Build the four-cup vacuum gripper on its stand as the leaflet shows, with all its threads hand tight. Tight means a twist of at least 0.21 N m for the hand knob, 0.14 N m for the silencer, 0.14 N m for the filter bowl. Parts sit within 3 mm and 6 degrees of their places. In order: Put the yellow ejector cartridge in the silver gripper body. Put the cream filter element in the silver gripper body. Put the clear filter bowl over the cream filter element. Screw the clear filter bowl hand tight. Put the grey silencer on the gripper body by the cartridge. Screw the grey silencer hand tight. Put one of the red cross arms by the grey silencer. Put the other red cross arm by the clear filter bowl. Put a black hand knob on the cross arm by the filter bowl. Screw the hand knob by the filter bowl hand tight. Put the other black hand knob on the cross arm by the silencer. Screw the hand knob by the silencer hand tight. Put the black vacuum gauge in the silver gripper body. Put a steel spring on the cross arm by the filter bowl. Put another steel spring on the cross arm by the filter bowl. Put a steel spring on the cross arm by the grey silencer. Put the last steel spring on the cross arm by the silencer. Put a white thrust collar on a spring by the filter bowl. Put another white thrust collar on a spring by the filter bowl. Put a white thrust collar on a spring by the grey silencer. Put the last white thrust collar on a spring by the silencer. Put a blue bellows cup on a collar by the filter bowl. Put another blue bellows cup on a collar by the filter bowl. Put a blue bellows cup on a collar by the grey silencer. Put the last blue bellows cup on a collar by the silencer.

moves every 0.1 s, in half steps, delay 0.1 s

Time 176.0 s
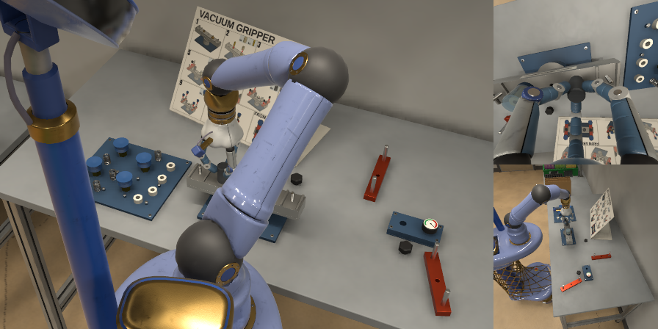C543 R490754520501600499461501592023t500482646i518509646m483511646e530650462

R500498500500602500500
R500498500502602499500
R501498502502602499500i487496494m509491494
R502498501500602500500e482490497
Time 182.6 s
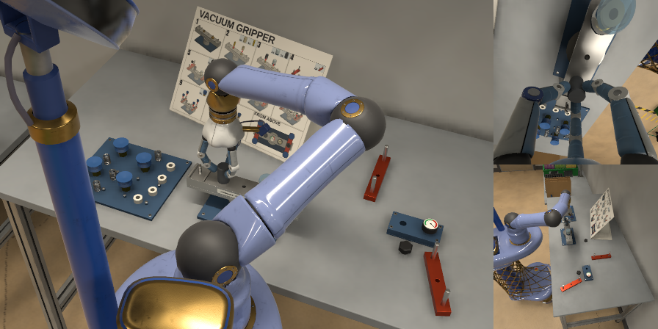C543 R488754519500600501449500414024t500482646i517510646m481511647e550678466

Ri483491491
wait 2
R502498499500514500500
R502498499500532500500
R500498500500550500500i482491491m519489490
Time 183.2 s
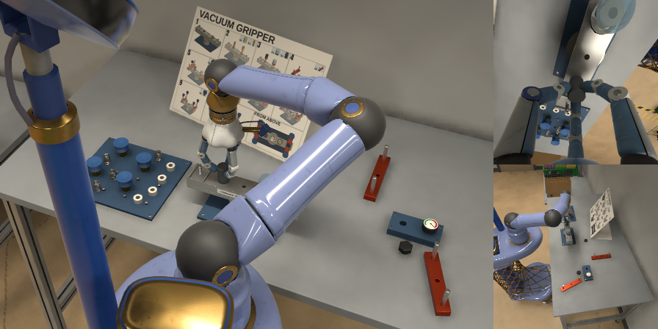C543 R488754520499600501446500416022t500482646i517510646m482511646e550678466

R500500500500564500500t500514493i480489489m521487488
R500500500500570500500t500516492i478488487m523486487e493480498
R500498500500572500500t500517491i476488486m524485486e491480498
R500498500500572500500e489478497
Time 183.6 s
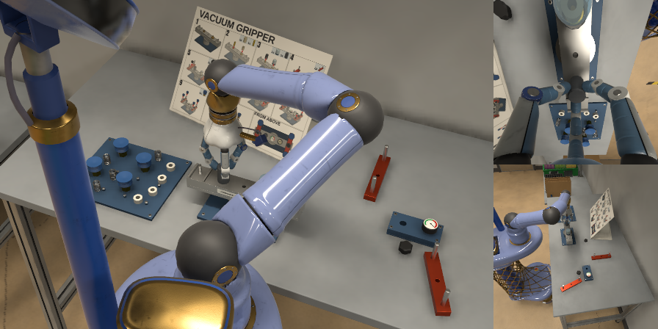C543 R488754520500600501416500446022t500482646i517509646m482511646e548674466

R499498498500570500500e488478495
R500500500500570500500e489478497
R500500500500570500500e487476498
R500500500500572500500e484476496
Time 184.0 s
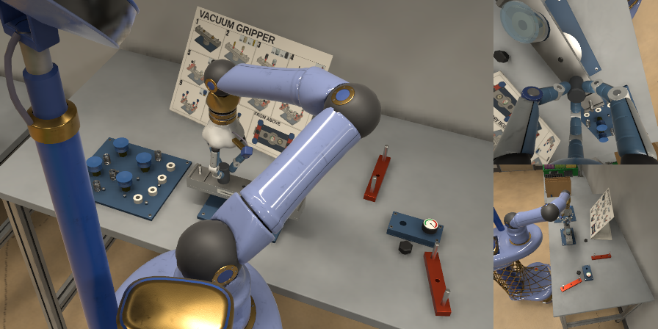C543 R489754520500600501400500495022t500483646i517509646m482510646e546669465

R500500500500572500500e484476496
R500498500500572500500e484478496
R500498500500572500500
R501498502500572500500
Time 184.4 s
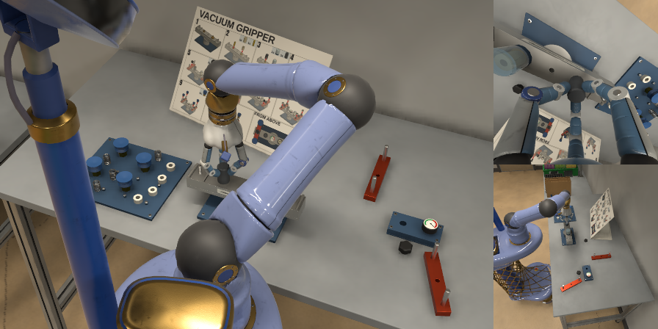C543 R489754520501600501411500546022t500483646i517509646m482510646e543664464

R502498501500568500500
R501498502500556500500
R501498502500542500500
R501498502500532500500
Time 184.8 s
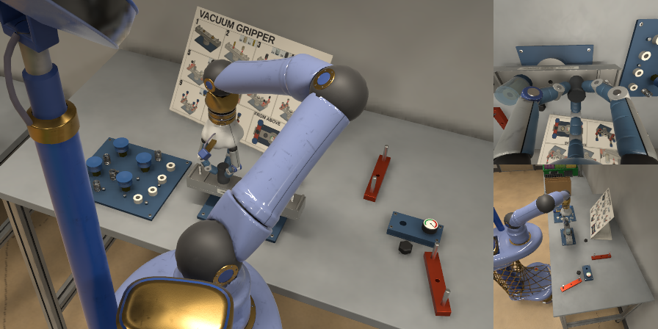C543 R490754520501600500442501582022t500482646i517509646m483510646e539659463

R502498501500528500500
R502498501500526500500
R502498501500524500500
R502498501500524500500
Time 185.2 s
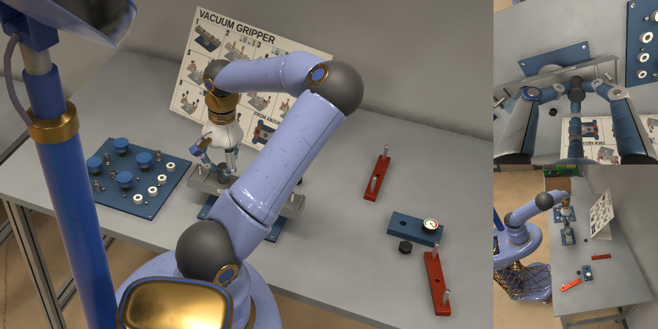C543 R490754520501600500462501592022t500482646i517509646m483510646e537657463

R502498501500524500500
R502498501500524500500i475490486m522486486
R502498501500524500500
R502498501500524500500
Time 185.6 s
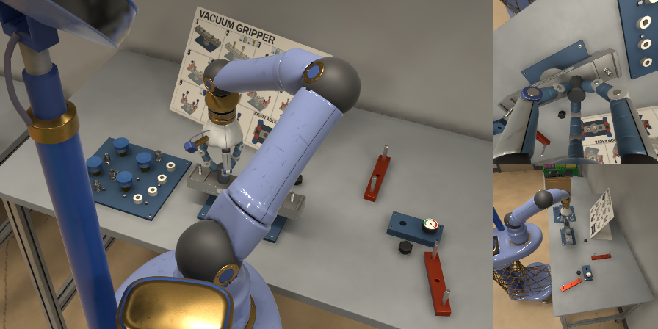C543 R490754520501600500479501598022t500482646i517509646m483510646e536655463

R502498501500522500500
R502500501500522500500
R502500499500524500500
R502500499500526500500
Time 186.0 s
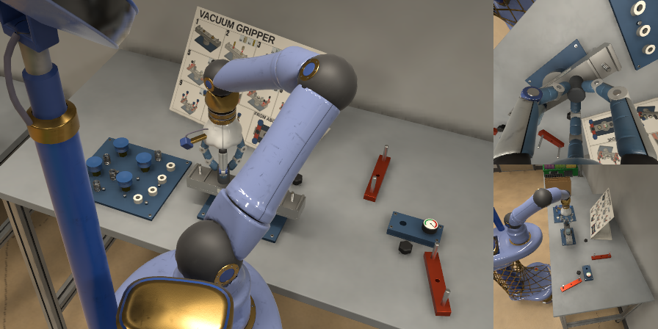C543 R490754520501600499496501600022t500482646i517509646m483510646e534654463

R502500499500524500500
R502498499499524498500
R504498499499524498500
R504500499500524500500
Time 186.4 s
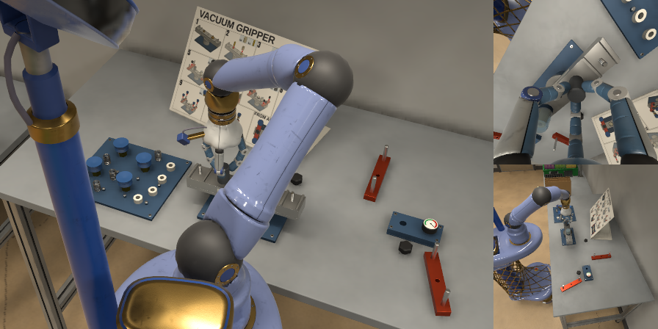C543 R490754519501600499515501599022t500482646i517509646m483510646e532652462

R504500499500524500500
R502500499500524500500
R502498499500524500500
R502498499500524500500i474491485m521484486
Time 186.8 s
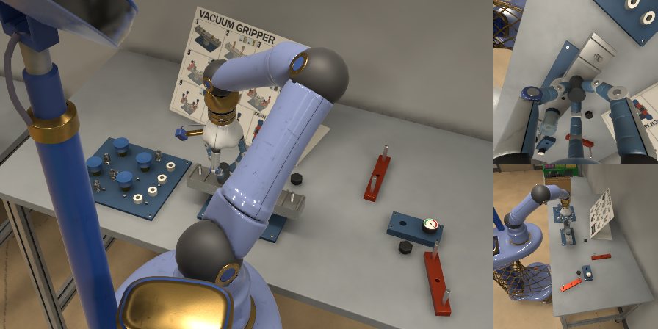C543 R490754519501600499533500595022t500482646i518509646m483511646e530650462

R502500499500524500500
R502500499500518500500
R502500499498512501500
R502500499498508501500i473493485m520483486
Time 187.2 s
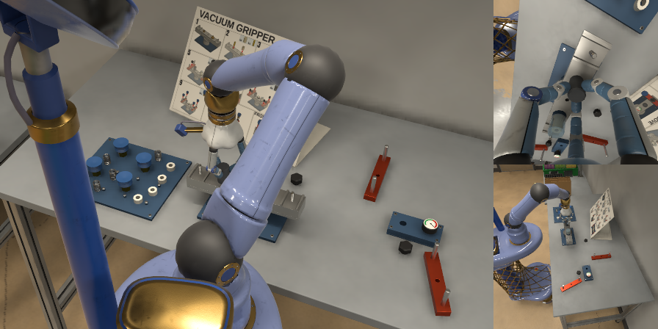C543 R491754519500600500547500588022t500482646i518508646m483511646e529649462

R502500499500508500500
R502500499500508500500
R500500500500498500500
hold
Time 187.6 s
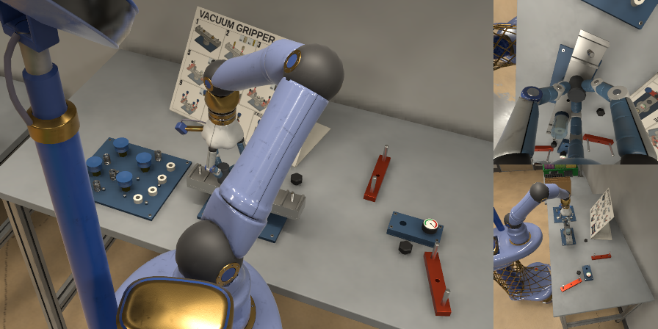C543 R490754519500600499552501585022t500482646i518508646m483511646e528649462

hold
hold
hold
R502500499500502500500
R500500500500506500500
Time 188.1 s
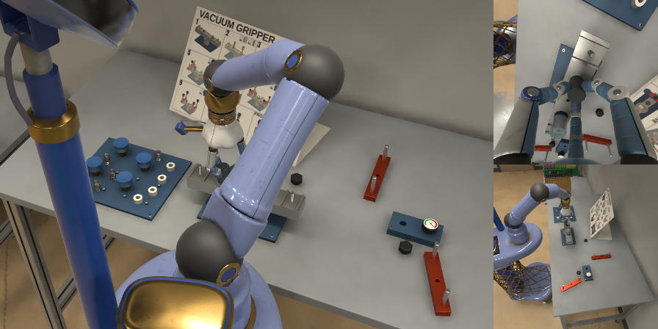C543 R490754519500600499550501587022t500482646i518509646m483510646e528649462

R500500500498508501500i473494485m520482486
R500500500498508501500
R500500500500508500500
R500500500500508500500
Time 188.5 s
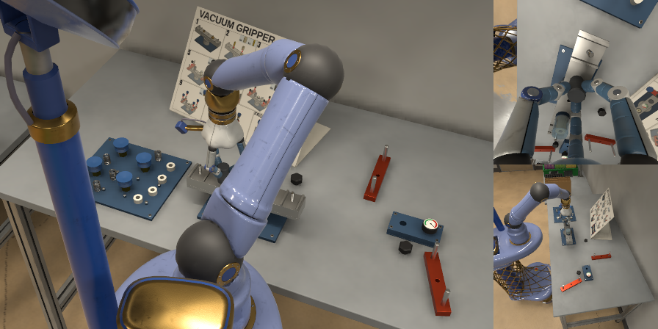C543 R490754519500600499554501584022t500482646i518509646m483510646e528649462

R500500500500508500500
R500500500500500500500
hold
hold
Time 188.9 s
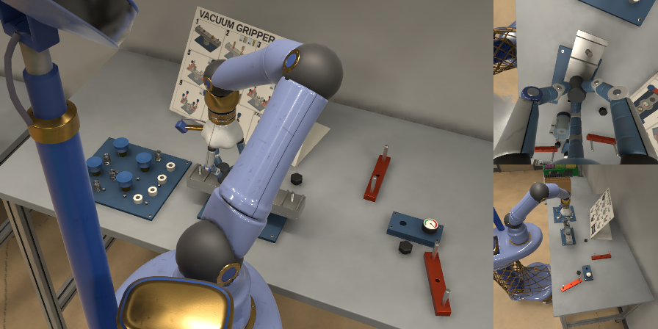C543 R490754519500600499555501584022t500482646i518509646m483510646e528648462

Ri472495485m520482486
hold
Rt501514493i478493489m517487490
Rt500506498i491498497m507494497
Rt500499500i501500500m500500501
Rt500499500i501501500m499500500
Rt500498500i501501500m498500500
R500500500500500500500i501501499m498500499
R500500500t500499499
hold
Rt500498500i501501500m499501500
Rt500493500i504504500m495503500
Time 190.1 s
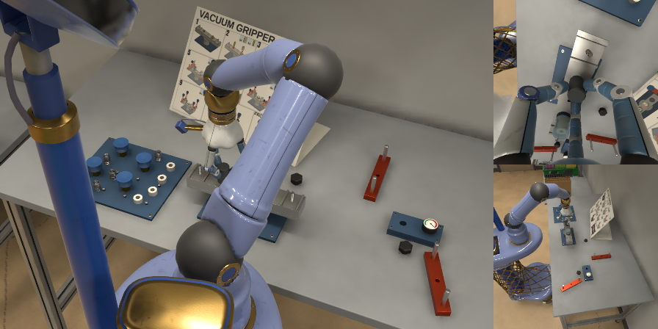C543 R490754519500600499555501584028t500479645i521510646m480511646e528648462

R500498500t500493501i504504501
R500494500
R500488500t500497501
R498482501i501501500
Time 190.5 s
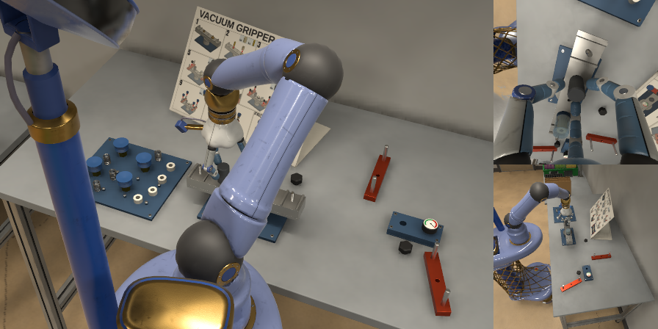C543 R490753519500600499555501584040t500472646i524514646m475514646e528648462

R498478501
R500472500
R502468499
R502478499
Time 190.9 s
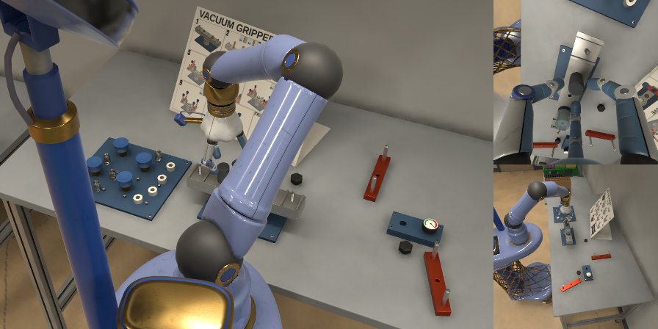C543 R490748519500600499555501584041t500471647i525514646m475514646e527646459

hold
hold
hold
R506498500500502500500
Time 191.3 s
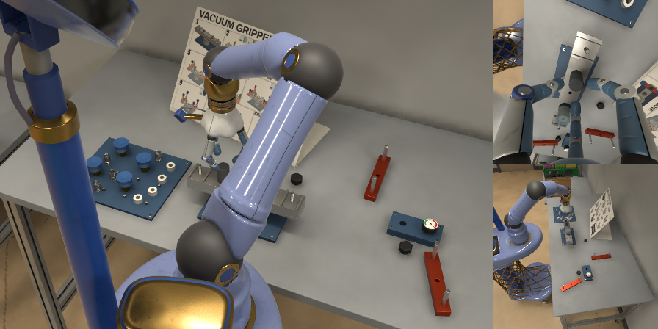C543 R490747519500600499555501584041t500471647i525514646m475514646e527645458

R513494502500506500500t500499500i501501500m499501500
R523490508500510500500
R535488512500516500500t500498500i502501500m498501500
R550490514500522500500
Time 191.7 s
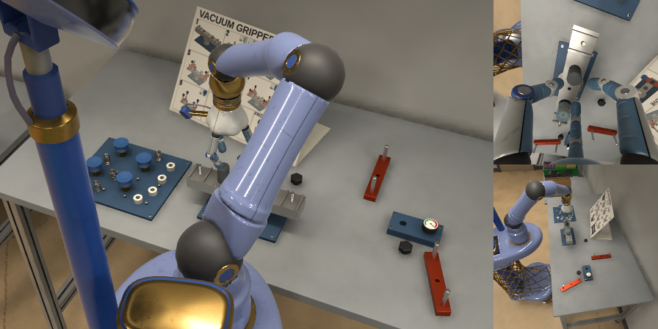C543 R494745520500600499559501580043t500470647i526515646m474515646e528645457

R563492516500526500500t500498500i502501500m498501500
R574498517500530500500
R583500519500534500500t500497500i502501500m498501500
R587502518499534498500t500498500i502501500
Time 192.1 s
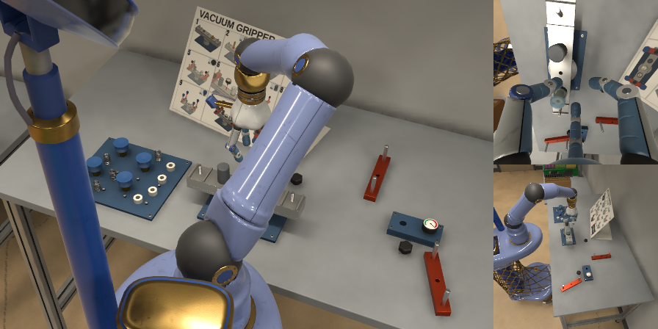C543 R508744523499600499575502567047t500468647i528516646m472516646e531646455

R586504516501534498500t500498500i502501500m498501500
R586504516501534498500t500498500i502501500m498501500
R586502514500534500500t500498500i502501500m498501500
R586504514500534500500t500498500i502501500m498501500
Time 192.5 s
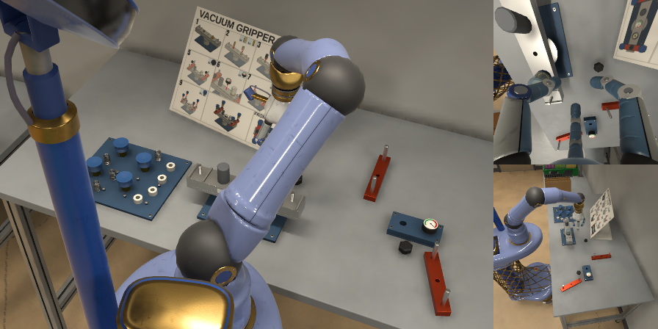C543 R526745526499600499589501546052t500465647i530517647m470517646e535649453

R586504516501534498500t500498500i502501500m498501500
R587504518501534498500t500498500i502501500m498501500
R585506520499534498500t500498500i502501500m498501500
R586510522499534498500t500498500i502501500m498501500
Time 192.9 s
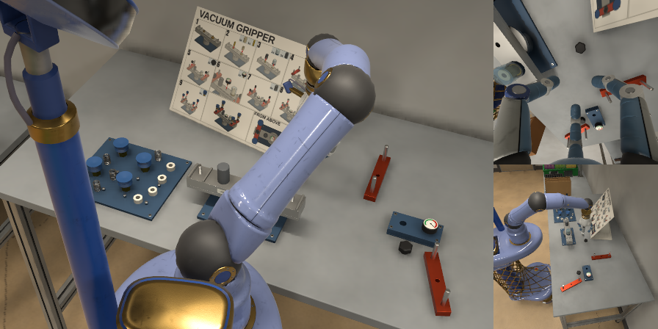C543 R544745529499600499597501522057t500463647i532518647m468518646e540653454

R582514523501534498500t500498500i502501500m498501500e530542516
R580518522501534498500t500497500i502502500m498502500e534550515
R580520522502534499500m498501500e532558517
R580524524501534498500t500497500i503502500m497502500e526558523
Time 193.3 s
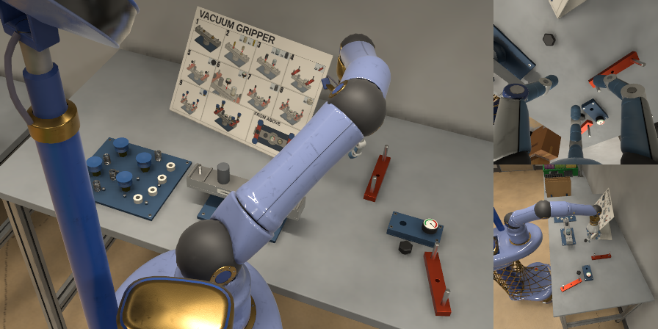C543 R562749534499600499600501497062t500460647i534520647m466520646e546662458

R578526524501532498500i502501500m498501500e521562527
R579528526501534498500e518568532
R576532525499532498500
R563540521499524498500
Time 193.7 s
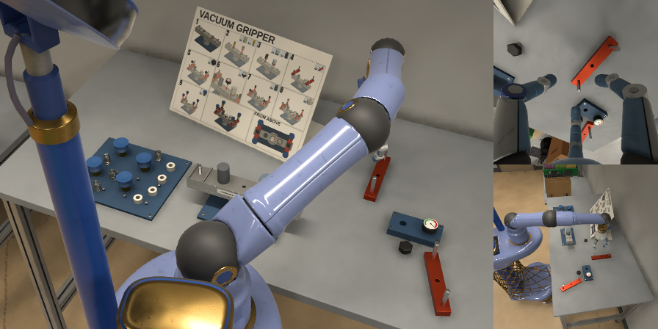C543 R578754539499600499596501472067t500458647i536521647m464521646e551676463

R546548515501514498500
R530546510501506498500
R516540506
R507530504
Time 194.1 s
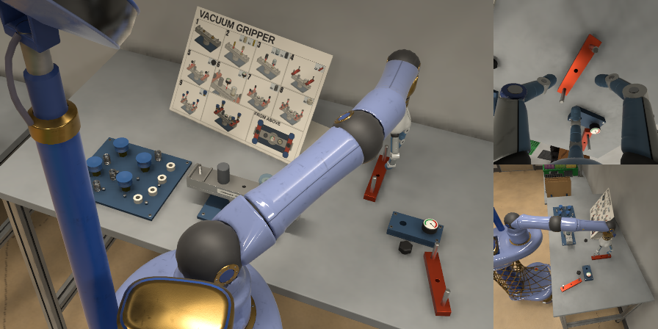C543 R587764541499600499593501463067t500458647i536521647m464521646e551689471

R503518503
R501508502
hold
R500500500
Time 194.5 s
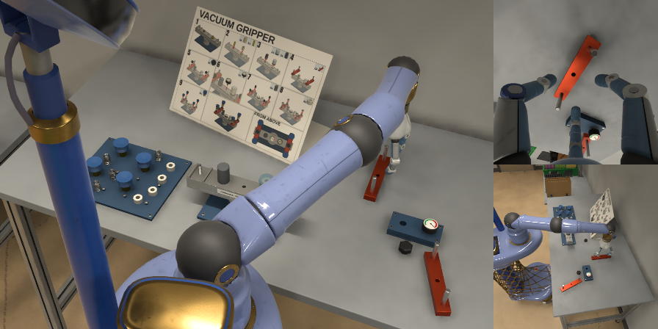C543 R588767542499600499593500464067t500458647i536521647m464521646e551692472

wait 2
R500502500
R500506500
R500514500
R500522500t500501500i499499500m501500500
R502532499
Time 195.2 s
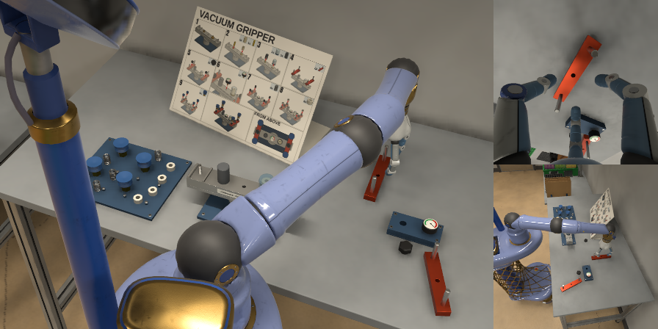C543 R588769542499600499593500464067t500458647i536521647m464521646e551693472

R502538499m500499500
R501540502t500504499i495497499m505497499
R501538502t500501500i499500500m501499500
R501534502
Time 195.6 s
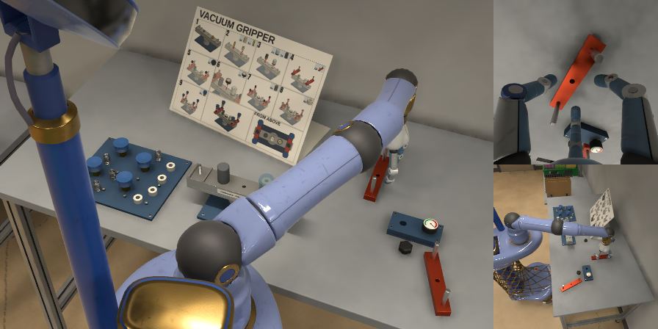C543 R588776542499600499593500464064t500460647i534520646m465520646e552697472

R501524502
R500516500
R502510499i501500500
hold
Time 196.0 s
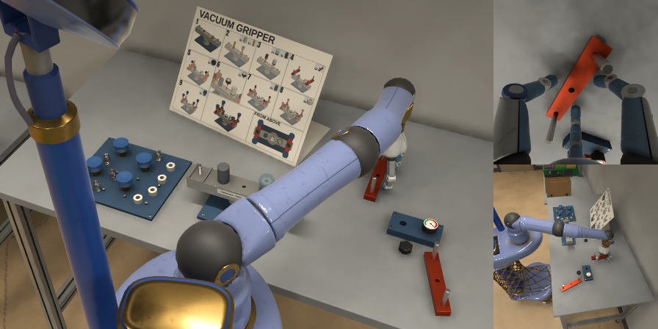C543 R588782542499600499593500464063t500460647i534520647m466520646e552701473

hold
hold
Rt500505500i496498500m504498500
hold
Rt500505500i496498500m504498500
